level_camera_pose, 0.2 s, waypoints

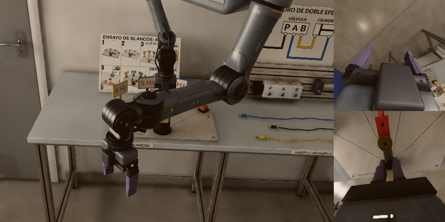R 45 800 1383, 1 100 0, 100 -1 6, 21. L -79 683 731, 0 100 0, -67 0 74, 94. Base. Camera 925, 4 53 85, 100 -7 0
R511700596501600500600499506021 L480671433500600500433500574094 B500500500

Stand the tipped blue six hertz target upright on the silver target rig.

R507700596500600500597500525000
